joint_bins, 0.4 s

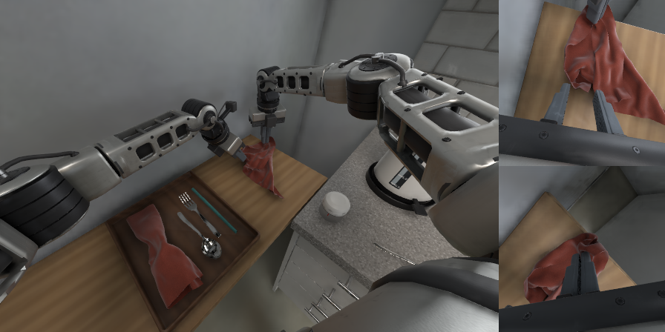R joints 91 27 -114 45 -72 74 -159, 598 -287 37, 0 1 -100, -11 -99 -1, 2. L joints 75 -6 -82 54 -104 59 -9, 540 -162 52, 20 -46 -87, -92 -40 0, 35. Torso joints 476. Base. Head -22 45. Camera 115 -30 441, 66 -27 -71, -37 -93 0

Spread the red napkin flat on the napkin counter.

128 128 128 128 128 128 128 0 122 114 127 103 130 121 113 73 128 128 128 128 128 128
